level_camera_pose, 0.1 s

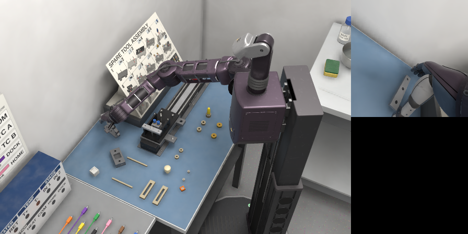R -318 1507 1254, 6 100 6, -73 0 68, 81, tips 12 -16 101, 18 95 101, 3 95 103, -10 95 99, -24 94 82. Base. Camera 2391, -1 75 66, 100 2 0
R420877564506600506427500568081t500500500i500500500m500500500r500500500l500500500 B500500500

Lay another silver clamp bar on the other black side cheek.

R420878564505600507430499571081
